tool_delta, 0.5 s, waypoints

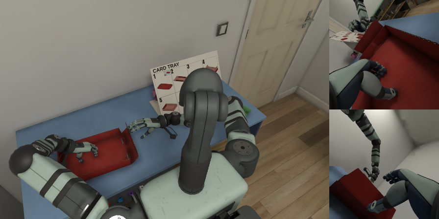R -127 812 647, -78 53 -33, -49 -85 -20, 75, tips 13 -3 104, 17 82 105, 3 86 105, -10 87 102. L -359 897 570, 1 100 2, -86 2 -51, 48, tips 13 -9 104, 17 -70 105, 3 -70 105, -11 -70 102. Base. Camera 911, 0 71 71, 100 0 0

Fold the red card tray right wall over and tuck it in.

R501475501506501499471t500513500i500485500m500481500r500481500 L503500509502501500485t501496500i500500500m500500500r500500500 B500500500
